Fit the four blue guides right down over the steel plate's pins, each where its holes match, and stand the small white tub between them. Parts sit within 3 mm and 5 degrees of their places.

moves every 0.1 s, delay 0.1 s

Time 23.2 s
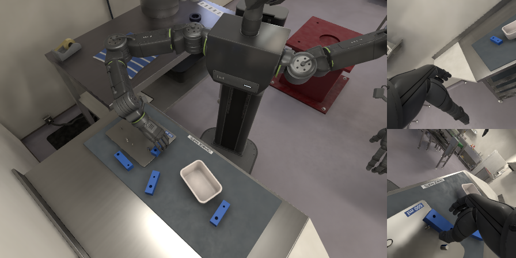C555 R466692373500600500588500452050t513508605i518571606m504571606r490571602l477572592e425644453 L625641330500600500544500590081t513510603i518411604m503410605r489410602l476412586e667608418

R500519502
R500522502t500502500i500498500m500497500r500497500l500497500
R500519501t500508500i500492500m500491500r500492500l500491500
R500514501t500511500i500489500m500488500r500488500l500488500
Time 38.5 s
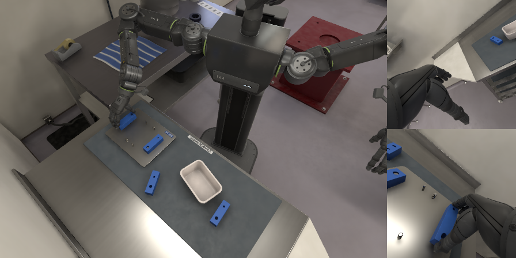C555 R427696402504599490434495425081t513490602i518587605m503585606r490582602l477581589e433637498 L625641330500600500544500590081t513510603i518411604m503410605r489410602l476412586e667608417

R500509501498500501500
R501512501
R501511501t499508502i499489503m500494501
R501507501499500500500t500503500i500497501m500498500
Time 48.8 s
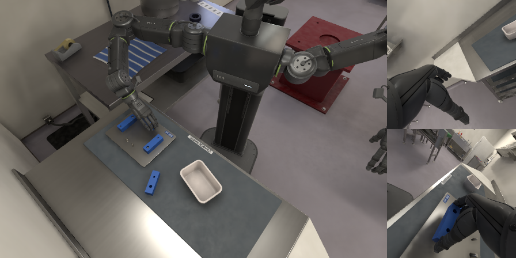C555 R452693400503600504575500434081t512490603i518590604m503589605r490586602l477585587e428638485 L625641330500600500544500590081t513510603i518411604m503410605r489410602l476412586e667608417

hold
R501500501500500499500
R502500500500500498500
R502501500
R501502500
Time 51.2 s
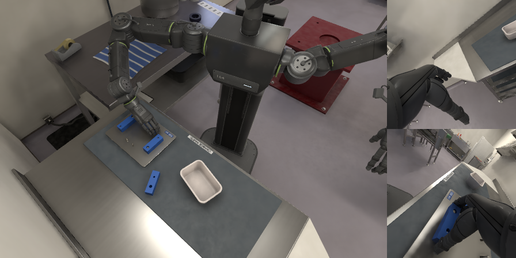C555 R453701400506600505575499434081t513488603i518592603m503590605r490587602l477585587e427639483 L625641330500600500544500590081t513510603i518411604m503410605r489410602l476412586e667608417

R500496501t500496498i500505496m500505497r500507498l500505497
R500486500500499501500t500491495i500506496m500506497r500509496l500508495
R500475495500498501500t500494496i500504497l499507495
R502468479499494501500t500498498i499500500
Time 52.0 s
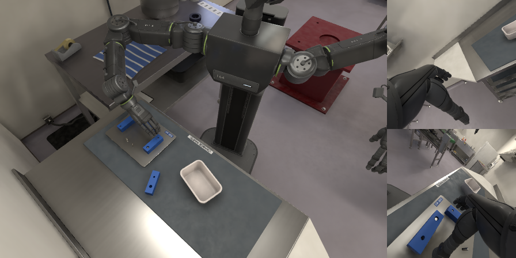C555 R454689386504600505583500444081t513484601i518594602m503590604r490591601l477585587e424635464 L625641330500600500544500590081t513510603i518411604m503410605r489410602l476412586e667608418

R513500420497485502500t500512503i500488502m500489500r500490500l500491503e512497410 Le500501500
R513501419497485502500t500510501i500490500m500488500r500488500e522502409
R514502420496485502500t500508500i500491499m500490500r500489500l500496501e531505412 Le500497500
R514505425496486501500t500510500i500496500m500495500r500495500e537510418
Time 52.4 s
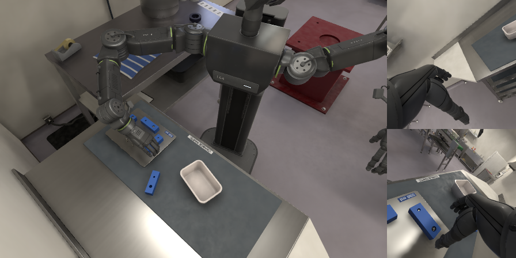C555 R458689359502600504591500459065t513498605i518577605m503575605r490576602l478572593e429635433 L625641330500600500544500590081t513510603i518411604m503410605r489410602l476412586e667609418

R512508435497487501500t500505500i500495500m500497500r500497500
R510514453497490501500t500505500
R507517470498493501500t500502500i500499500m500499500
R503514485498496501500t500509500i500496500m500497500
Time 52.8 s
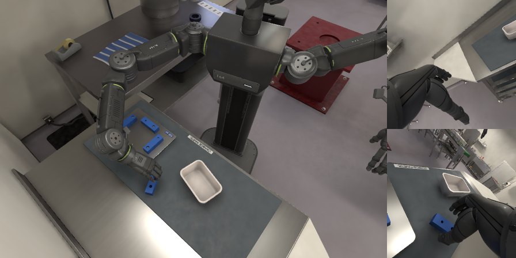C555 R461692338501600502596500473053t513505605i518571605m503571605r490572602l478570593e442639413 L625642330500600500544500590081t513510603i518411604m503410605r489410602l476412586e667607418

Rt500501500i500499500m500499500
Rt500508500i500495500m500498500
Rt500498500i500501500m500501500
R500500502
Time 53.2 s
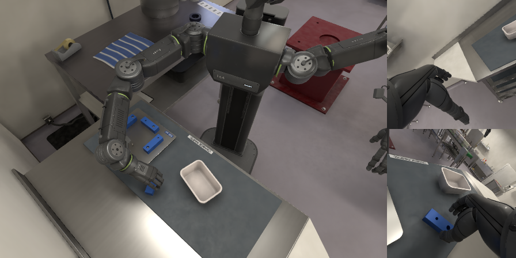C555 R462695335500600500597500476045t513511605i518568605m503569605r490571602l478570593e443640410 L625641330500600500544500590081t513510603i518411604m503410605r489410602l476412586e667607418

hold
Rm500501500
hold
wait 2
R499499502
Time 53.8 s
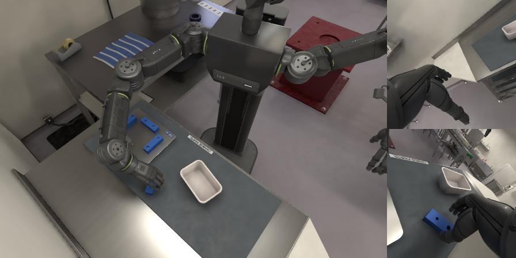C555 R462695335500600500597500475050t513508605i518570605m503571605r490571602l478571593e443640411 L625641330500600500544500590081t513510603i518411604m503410605r489410602l476412586e667607418

hold
hold
R499499501
hold
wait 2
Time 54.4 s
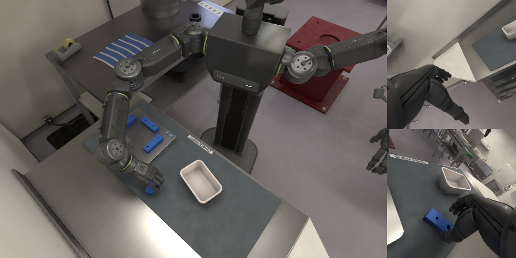C555 R461695335500600500597500475050t513508605i518570605m503571605r490571602l478571593e443640411 L625641330500600500544500590081t513510603i518411604m503410605r489410602l476412586e667607418

R500505501
R500511501
R500519501
R500522501t500503500i500497500m500497500r500497500
R501519502t500508500i500492500m500492500r500492500l499497499
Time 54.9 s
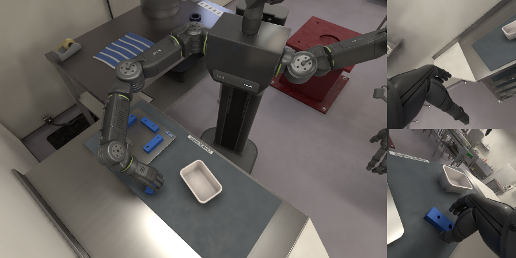C555 R461698335500600500597500475050t513508605i518570605m503571605r490571602l478571593e444642410 L625641330500600500544500590081t513510603i518411604m503410605r489410602l476412586e667607418

R500513502t500512500i500488500m500488500r500488500l499493499
R500507502t500511500i500488500m500488500r500488500
R500504501t500501500i500499500m500499500r500493500l500493499
Rt501508498i500495499m500498499r500495500l500493500
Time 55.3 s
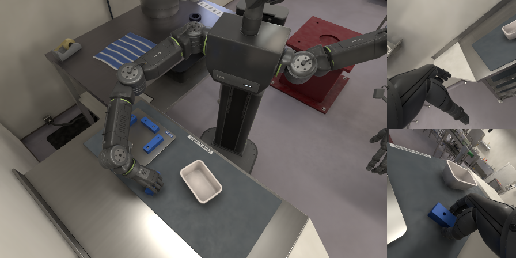C555 R462703335500600500597500475026t513519605i518558606m503558605r490559602l477564592e445645410 L625641330500600500544500590081t513510603i518411604m503410605r489410602l476412586e667607418

R500500501t501515496i500492498m500497499r500496500l500492500
R499496501t502521494i500488497m500493498r500495499
R499491502r500496499
R499483501t501519494i499488497r500496499l500498500e498489502
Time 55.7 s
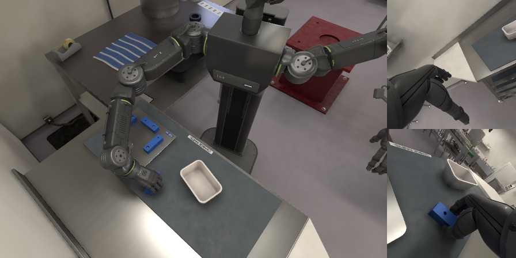C555 R462703335500600500597500475023t514521604i518557605m503557605r490556602l477556592e445645410 L625641330500600500544500590081t513510603i518411604m503410605r489410602l476412586e667607418

R500478501t500519494e498486502
R500478501
R500481502
R499488502
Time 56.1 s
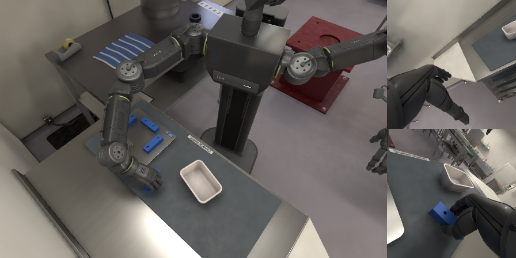C555 R462697335500600500597500475023t514522604i517557605m503557605r489555602l477555592e444641410 L625641330500600500544500590081t513510603i518411604m503410605r489410602l476412586e667608418

hold
hold
hold
hold
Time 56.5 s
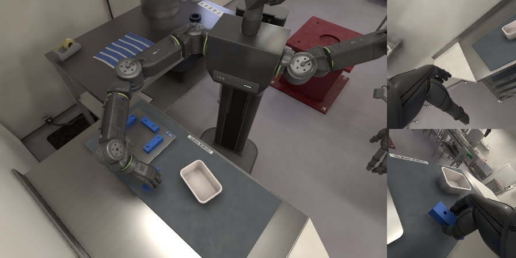C555 R461695335500600500597500475023t514522604i517557605m503557605r489555602l477555592e443640410 L625641330500600500544500590081t513510603i518411604m503410605r489410602l476412586e667608418

R499496504500506500500t499519494
R497492507500511500500
R493488513500519500500
R489487519500524500500
R485489525500530499500e471484544
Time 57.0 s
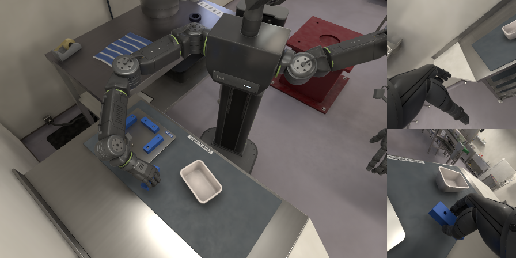C555 R460692337499600501592501462023t514522604i517557605m503557605r489555602l477555592e437637418 L625641330500600500544500590081t513510603i518411604m503410605r489410602l476412586e667608418

R483491528499533499500e472483549
R481495530500535499500t498519494l500498499e476483550
R481497531500535499500e480484549
R481499531500536499500e485484546
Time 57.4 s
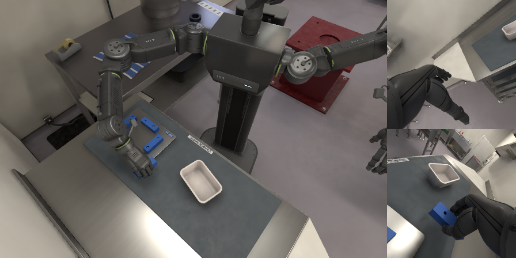C555 R455690345499600500575500434023t514522604i517557605m503557605r489555602l477554592e431633431 L625641330500600500544500590081t513510603i518411604m503410605r489410602l476412586e667608418

R481499531500536499500
R481500531500536499500
R482499530500535499500t498519494l501500500
R482500530500535499500e494498537
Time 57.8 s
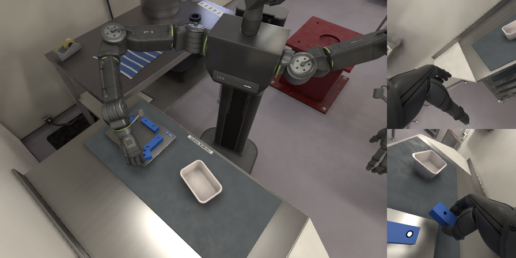C555 R448690356500600500536500407023t513522604i517557605m503557605r489555602l477554591e426627450 L625641330500600500544500590081t513510603i518411604m503410605r489410602l476412586e667608418

R481500531500536500500e495504536
R480501531500536500500
R480500530500536500500
R481500529500536500500
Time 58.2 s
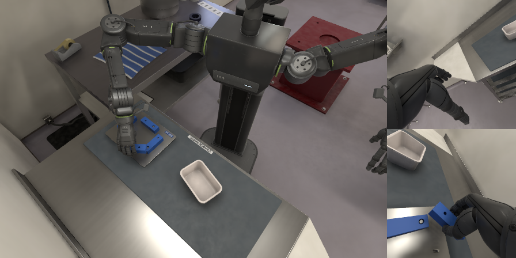C555 R442690366501600500496500400023t513522604i517557605m503557605r489555602l477555591e424629462 L625641330500600500544500590081t513510603i518411604m503410605r489410602l476412586e667608418

R481500528500535500500
R483502525500532500500
R485505522501528500500
R490508515501521500500
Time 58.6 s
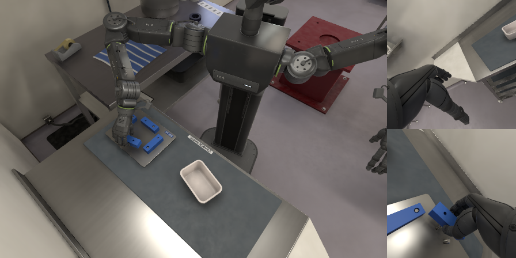C555 R436691375501600499458499409023t513522604i517557605m503557605r489555602l477555591e425631469 L625641330500600500544500590081t513510603i518411604m503410605r489410602l476412586e667608418

R494509509501514501500r501496499l499500500
R498506504500508501500
R500503502
hold
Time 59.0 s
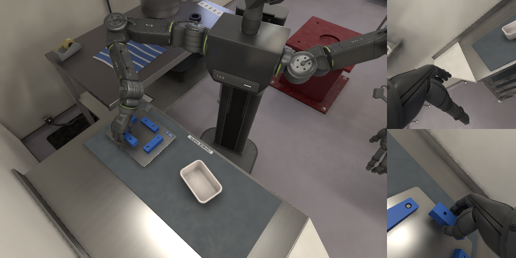C555 R434693378500600499443499418023t512522604i517557605m503557605r490556602l476555592e425632469 L625641330500600500544500590081t513510603i518411604m503410605r489410602l476412586e667608417

hold
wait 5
R501500501
Rl501499500
hold
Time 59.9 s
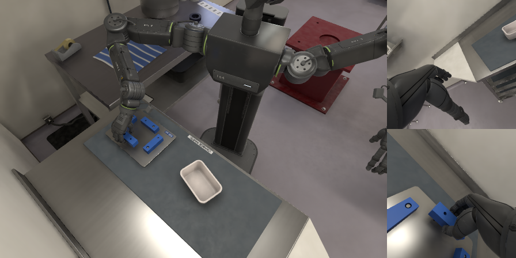C555 R434694378500600499443499418023t512522604i517557605m503557605r490556602l476555592e424632469 L625641330500600500544500590081t513510603i518411604m503410605r489410602l476412586e667608418

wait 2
R500500501500501500500
R499502501500503499500
R500504501
R500506501
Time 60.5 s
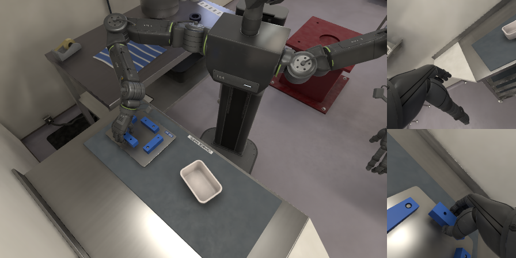C555 R434694378501600499442500419023t512522604i517557605m503557605r490556602l477555592e424632468 L625641330500600500544500590081t513510603i518411604m503410605r489410602l476412586e667608418

R500507501
R500507501
hold
hold
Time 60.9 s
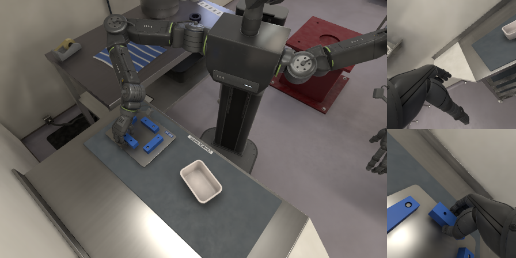C555 R434697378501600499441500419023t512522604i517557605m503557605r490556602l477555592e424633468 L625641330500600500544500590081t513510603i518411604m503410605r489410602l476412586e667608418

hold
hold
R501503501
R501508501e500498496
R501511501
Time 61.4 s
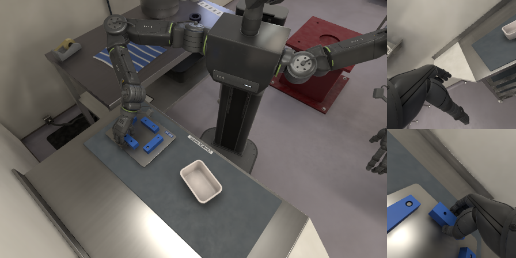C555 R434698378501600499441500419023t512522604i517557605m503557605r490556602l477555592e424633467 L625641330500600500544500590081t513510603i518411604m503410605r489410602l476412586e667608418

R501510501t499514496i500491497m500497499r500497499l500499500
R501506501t500505499i500497499m500499500r500499500l500499500
Rt500499500i500501500m500501500r500501500l500501500
R501499501t500499500i500501500m500501500r500501500l500502500
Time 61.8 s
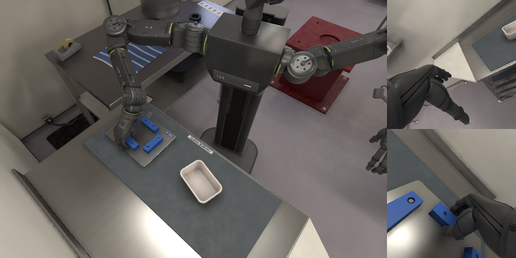C555 R434701378501600499441500419026t513520604i517559605m503558605r490557603l477555592e424633466 L625641330500600500544500590081t513510603i518411604m503410605r489410602l476412586e667608418

R501497501t500498500i500502500m500502500r500502500l500503500
R502488500501501500500t500498500i500502500m500503500r500503500l500503500
R504477499t500494500i500505500m500506500r500507500l500507500
R514466492500503500500t500490500i500510500m500511500r500511500l500512500
R526462485500505500500t500498500i500502500m500502500r500503500l500506500
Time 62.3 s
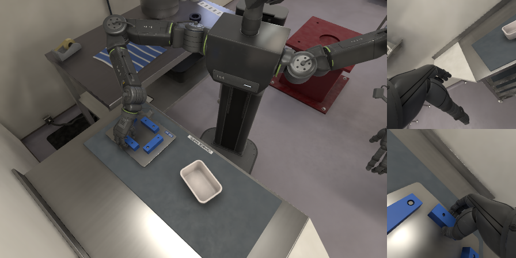C555 R434698378501600500440500420031t513518604i517561605m503561605r490560603l477560592e424632466 L625641330500600500544500590081t513510603i518411604m503410605r489410602l476412586e667608418

R541465475500507500500t500495500i500504500m500504500r500505499l500507500e504477455
R553472468500507500500t500492500i500507500m500508500r500509499l501507500e510474438
R562483464500508500500t500486500i500514500m500514500r500515500l500511498e519467425
R566491462500508500500t500483500i500517500m501517500r500517500l500512496e531461418
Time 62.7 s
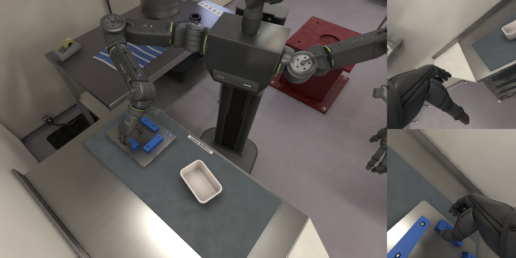C555 R446686371501600500435500424046t513510604i517569606m503569605r490569602l477571592e425626454 L625641330500600500544500590081t513510603i518411604m503410605r489410602l476412586e667607418

R567495461500508500500t500482498i501517498m501518499r500516499l500512495e544455417
R566497461500508501500t500483494i501516494m500518495r500516496l500516491e557454420
R565498461500508501500t501484492i500515492m500514494r500517492l499516489e566459427
R564498461500508501500t501484491i500514491m500512493r500516491l498515488e570470434
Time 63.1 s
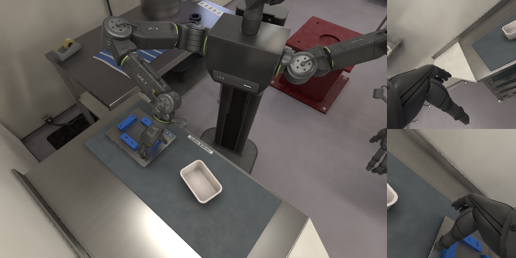C555 R468684357501600500428501431081t513489603i518590604m504591604r490590601l477587586e437612426 L625641330500600500544500590081t513510603i518411604m503410605r489410602l476412586e667608418

R564499460500508500500t499490494i500512492m500510494e573479442
R564500461499508500500t499495496i500509494l499505495e570493450
R560500464499507500500i500507494e563504458
R553501469499506500500i500505495m500501499e552512466
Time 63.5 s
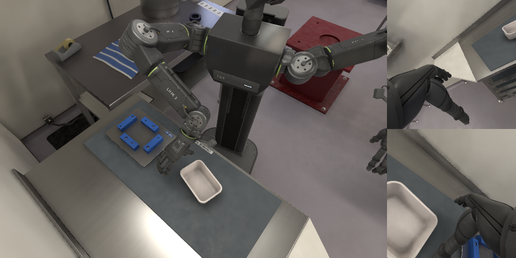C555 R489684342500600501421500438081t512474594i518602598m503605596r489606592l475601575e461603405 L625641330500600500544500590081t513510603i518411604m503410605r489410602l476412586e667608418

R541505476499504499500i500504496
R528509484499503499500i500503497
R514509492i501503497e512516489
Ri501503497
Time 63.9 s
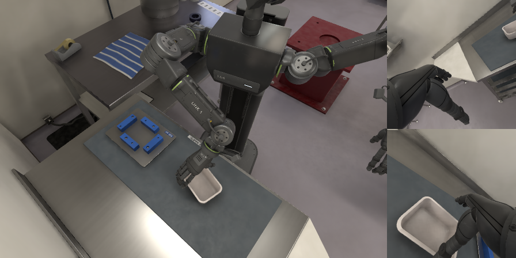C555 R505686332500600500417500444081t512474593i517605596m503606595r489606592l475602574e477609394 L625641330500600500544500590081t513510603i518411604m503410605r489410602l476412586e667607418

R501501500i500503497
Ri500503497
R500500502500500500500i500503497
Ri500503497
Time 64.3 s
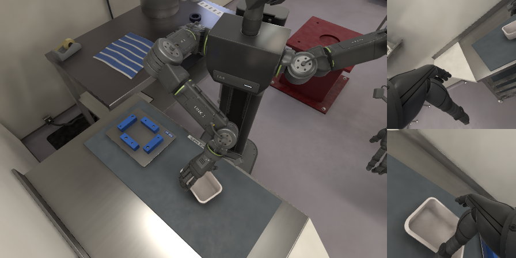C555 R506687331500600500417500444081t512474593i517605596m503606595r489606592l475602574e477610394 L625641330500600500544500590081t513510603i518411604m503410605r489410602l476412586e667608418

Ri500503497
Ri500503497
Ri500503497
Ri500503497
Ri501503497
Ri501503497
Ri501503497
Ri500503497
Ri500503497
Ri500503497
Ri500503497
Ri500503497
Ri500503497
Ri500503497
Ri500503497
Ri500503497
Ri500502497
Ri500502497
Ri501502497
Ri501503497
Ri500503497
Ri500503497
Ri500503497
Ri500503497
Ri500503497
Ri500503497
Ri500503497
Ri501503497
Ri501503497
Ri500503497
Ri500502497
Ri500502497
Ri500502497
Ri500503497
R499502502i500503497
R499508502i500503497e498509497
R499515501i501503497e498515495
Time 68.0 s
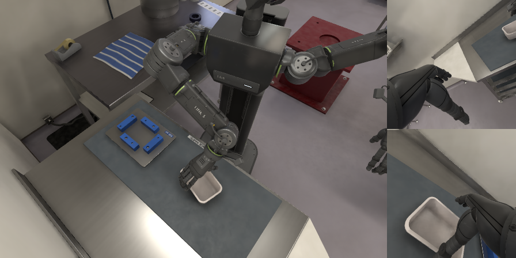C555 R506688332500600500417500444081t512474593i517605596m503606595r489606592l475602574e477611393 L625641330500600500544500590081t513510603i518411604m503410605r489410602l476412586e667608418

R499523501i501503497e498521494
R499524501t500504503i500485508m500495504r500494504l501495505e498522494
R500520502t500509506i500481509m500489507r500489508l501490509
R500512502t500511507m500487508r500487508l501489509
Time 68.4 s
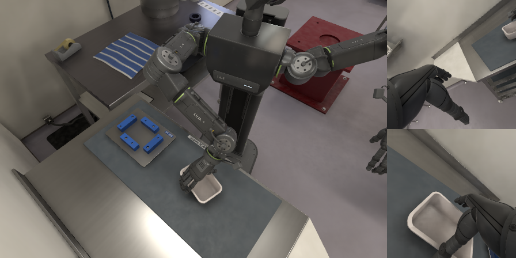C555 R506695331500600500417500444081t512477596i518593603m503601599r489601596l476597579e476617392 L625641330500600500544500590081t513510603i518411604m503410605r489410602l476412586e667608418

R500506502m500487507r500487506l501490508
R499503501t501501501i500502499m500495502r500493503
Rt500498498i500498501m500503498r500496501
Rt500502500i500494502m500503497
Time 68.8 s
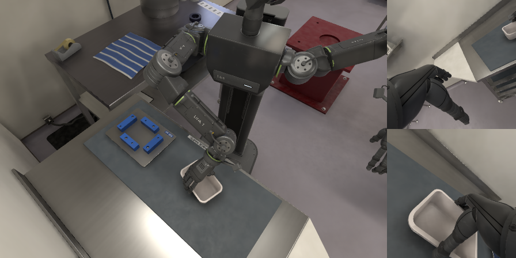C555 R506697332500600500417500444081t513480599i518590604m503592604r490589602l477587586e476619391 L625641330500600500544500590081t513510603i518411604m503410605r489410602l476412586e667608418

Rt500507502i500491503m500501499
Ri500493502
Rt500510504i500492503m500497502r500498500l500498501
R499498502t500507503i499490503m500497501
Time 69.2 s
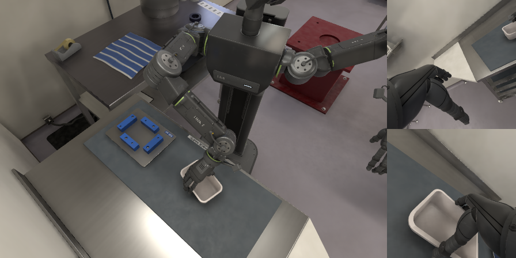C555 R506697332500600500417500444081t513483599i518590604m503592603r490588602l477587586e476619391 L625641330500600500544500590081t513510603i518411604m503410605r489410602l476412586e667608418

R499495502
R500489502t500505501i499489503
R500481501e503485503
R500477502e504481504
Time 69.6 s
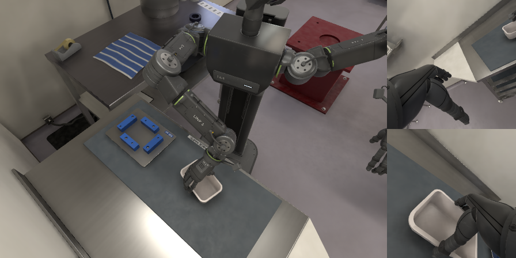C555 R506694332500600500417500444081t513483599i518590604m504590603r490587602l477585587e476617392 L625641330500600500544500590081t513510603i518411604m503410605r489410602l476412586e667608418

R500479502e505481505
R500484502e505486504
hold
R499495501
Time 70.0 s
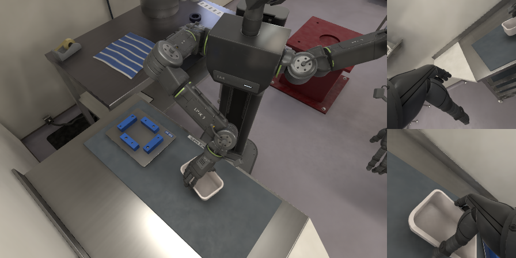C555 R506689332500600500417500444081t513483599i518589604m504590603r490587602l477585587e477611393 L625641330500600500544500590081t513510603i518411604m503410605r489410602l476412586e667608418

hold
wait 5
Rt499505502
hold
hold
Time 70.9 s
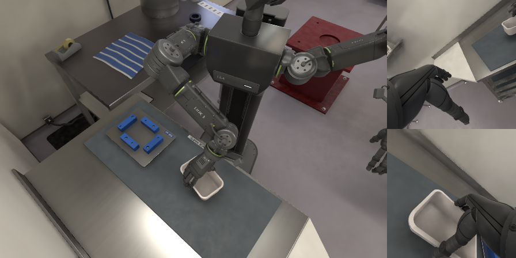C555 R506688332500600500417500444081t513483599i518589604m504590603r490587602l477585587e477611393 L625641330500600500544500590081t513510603i518411604m503410605r489410602l476412586e667608418

R493491507500499500500e497488505
R485484514500498500500e492477513
R470482526500497500500e478470523
R458486537500496501500e465473531
